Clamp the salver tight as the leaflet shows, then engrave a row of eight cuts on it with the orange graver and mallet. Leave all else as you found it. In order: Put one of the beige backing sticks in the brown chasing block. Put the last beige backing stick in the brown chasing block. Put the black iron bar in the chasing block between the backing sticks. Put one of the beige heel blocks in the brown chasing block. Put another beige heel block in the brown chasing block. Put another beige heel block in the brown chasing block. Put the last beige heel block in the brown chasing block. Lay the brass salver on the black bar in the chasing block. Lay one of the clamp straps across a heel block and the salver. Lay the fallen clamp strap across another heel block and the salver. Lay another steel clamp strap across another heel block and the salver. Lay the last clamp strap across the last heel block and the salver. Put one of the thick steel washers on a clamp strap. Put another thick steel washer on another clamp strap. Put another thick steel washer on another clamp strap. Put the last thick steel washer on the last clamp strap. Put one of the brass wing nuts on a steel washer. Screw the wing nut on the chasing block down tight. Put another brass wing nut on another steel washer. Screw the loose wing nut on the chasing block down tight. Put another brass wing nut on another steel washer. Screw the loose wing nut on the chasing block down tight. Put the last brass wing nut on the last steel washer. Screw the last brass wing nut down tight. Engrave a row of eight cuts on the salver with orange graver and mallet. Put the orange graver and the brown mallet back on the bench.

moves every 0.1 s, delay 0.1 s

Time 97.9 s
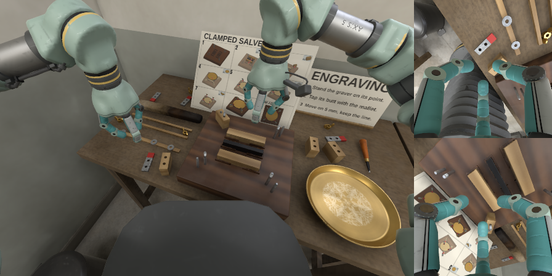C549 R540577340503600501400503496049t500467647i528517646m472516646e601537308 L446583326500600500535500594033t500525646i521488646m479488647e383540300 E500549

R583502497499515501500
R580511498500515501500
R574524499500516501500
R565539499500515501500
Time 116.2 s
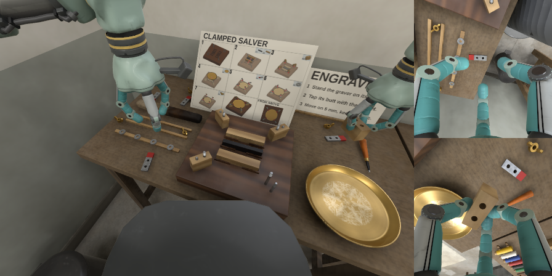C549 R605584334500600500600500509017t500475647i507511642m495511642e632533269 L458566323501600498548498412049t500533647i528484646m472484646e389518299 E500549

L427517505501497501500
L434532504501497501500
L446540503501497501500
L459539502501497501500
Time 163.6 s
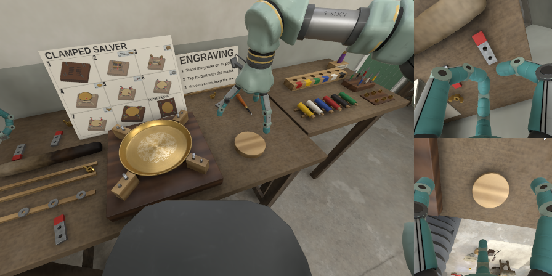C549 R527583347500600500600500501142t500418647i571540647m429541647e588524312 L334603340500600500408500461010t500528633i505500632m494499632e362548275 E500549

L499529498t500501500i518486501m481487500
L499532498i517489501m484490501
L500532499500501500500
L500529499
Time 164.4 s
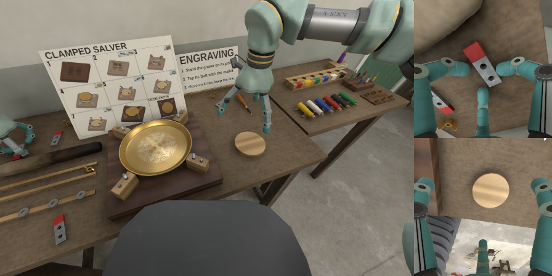C549 R527583347500600500600500501142t500418647i571540647m429541647e589524312 L333621339500600500407500462043t500529633i526485632m475485632e363556275 E500549

hold
hold
Lt500495500i498501501m502501501
Lt500493500i496502500m504502500
hold
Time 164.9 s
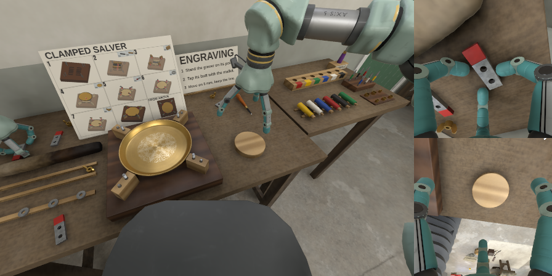C549 R527583347500600500600500501142t500418647i571540647m429541647e588524312 L333621339500600500407500462040t500527633i525486632m475486632e362556275 E500549

Lt500501500i496502500m504503500
Li496502500m504503500
Li496502500
L501499499i496503500m504502500
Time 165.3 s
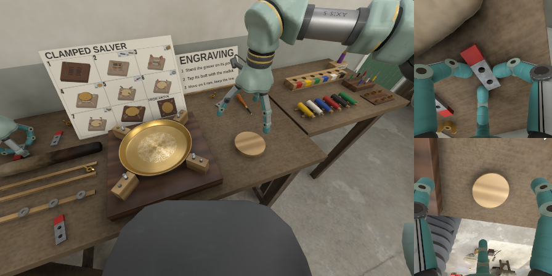C549 R527583347500600500600500501142t500418647i571540647m429541647e588524312 L333621339500600500407500462032t500525633i520488632m480488632e362556275 E500549

Lt500501500i496503500m504502500
Li496503500m504502500
Li496503500m504503500
Li496503500m504503500
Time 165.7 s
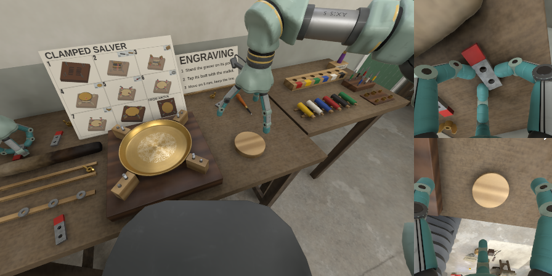C549 R527583347500600500600500501142t500418647i571540647m429541647e588524312 L333621340500600500407499462027t500527632i516490632m484490632e362556275 E500549

Li496503500m499500500
Li496503500
L501495499i496503500
L501491499i496503500
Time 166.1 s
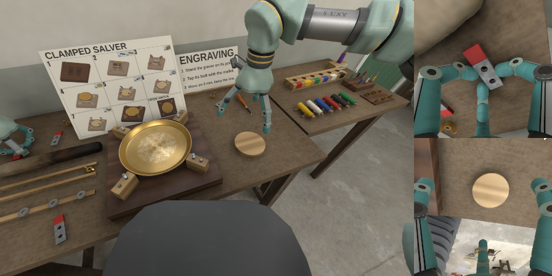C549 R527583347500600500600500501142t500418647i571540647m429541647e588524312 L333621340500600500407499462024t500527633i512492633m484491632e362556275 E500549

L501484499t500496500i499501499m501501500
L502477498t500492498i496503496m506503497
L502467498t500489496i492505493m510506494
L502459499t500490495i490506492m511506493
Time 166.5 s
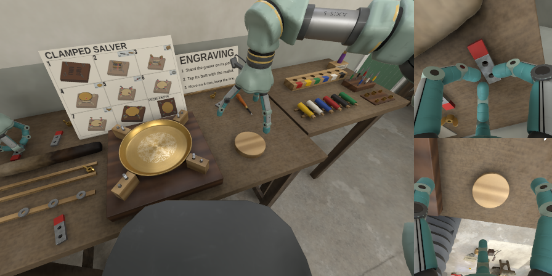C549 R527583347500600500600500501142t500418647i571540647m429541647e589524312 L333615339500600500407499462012t500520631i508495630m489493630e362553275 E500549

L502458499t500499502i501500503m499499503
L502464499t500498503i501500505m499500505
L502476499m500500504
Lt500495501i497501502m503502502
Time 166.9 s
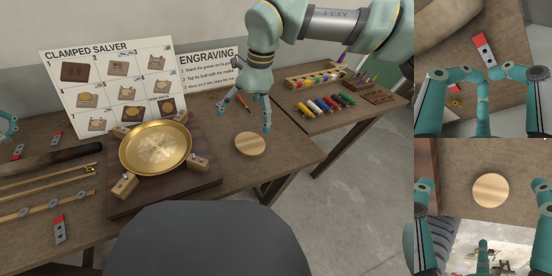C549 R527583347500600500600500501142t500418647i571540647m429541647e588524312 L333603339499600500407499462007t500516632i506497632m490495632e362548275 E500549

L501494499t500495500m504502500
Lt500495500m505502500
Lt500495500m505502499
Lt500495500
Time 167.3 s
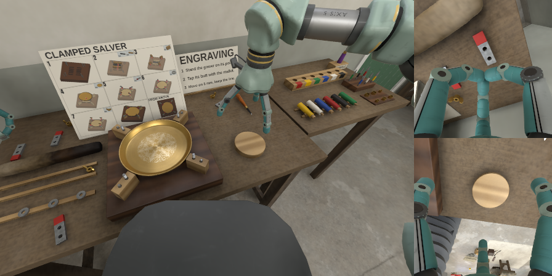C549 R527583347500600500600500501142t500418647i571540647m429541647e588524312 L333602340500600500407499462000t500510633i505497634m493496634e362547275 E500549

Lt500506500i508495499m493496499
Lt500515499i515491498m486492498
Lt500520500i519489499m482490499
Lt500514500
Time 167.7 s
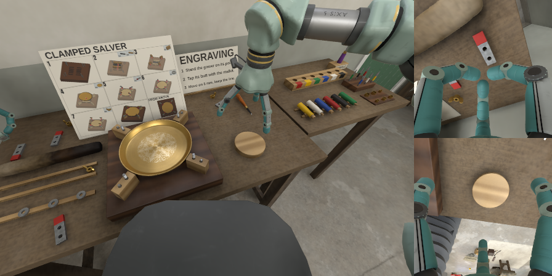C549 R527583347500600500600500501142t500418647i571540647m429541647e588524312 L333602340500600500407499462026t500522633i518490632m482490633e362547275 E500549

hold
Li503498500
L501503498
L501512498500502500500
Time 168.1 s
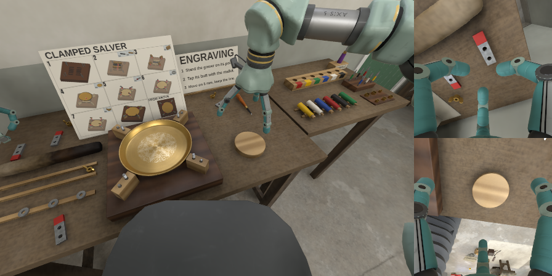C549 R527583347500600500600500501142t500418647i571540647m429541647e588524312 L333603340500600500407499462043t500529633i525485633m475486633e362548275 E500549

L500521498500504500500
L500529499501505500500
L499532499501505500500
L500532499
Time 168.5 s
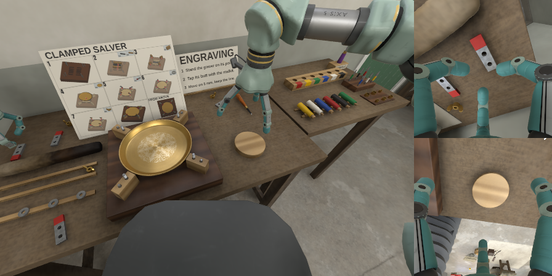C549 R527583347500600500600500501142t500418647i571540647m429541647e588524312 L332611340500600500406500467043t500529633i525485633m474486633e362552275 E500549

L501528498500502500500
L502523499
L501515499
L501508499
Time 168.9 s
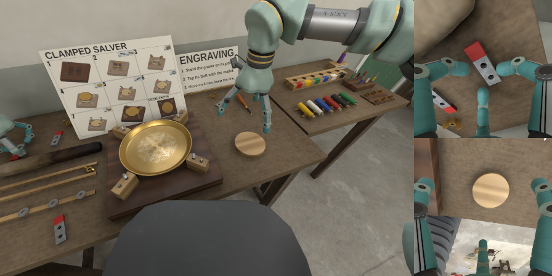C549 R527583347500600500600500501142t500418647i571540647m429541647e589524312 L332620340500600500405500468043t500529633i525485633m474486633e363556275 E500549

hold
hold
hold
Lt500493500i496502500m505502500
hold
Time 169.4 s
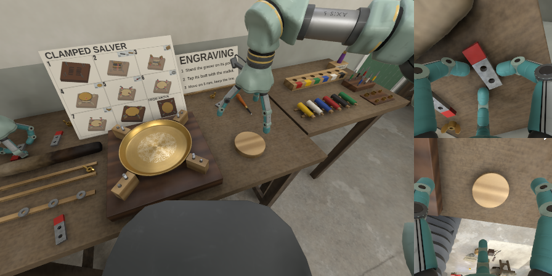C549 R527583347500600500600500501142t500418647i571540647m429541647e588524312 L332621340500600500405500468041t500528633i525486633m475486633e363556276 E500549

Li496502500
Lt500502500i496502500m504502500
Li496503500m504503500
Li496503500m504503500
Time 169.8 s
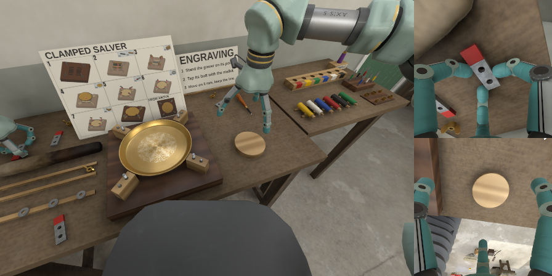C549 R527583347500600500600500501142t500418647i571540647m429541647e588524312 L332621340500600500405500468031t500525633i520488632m480488632e363556276 E500549

Li496503500m504503500
Li496502500m504503500
Li496502500m504503500
Li496503500m499500500
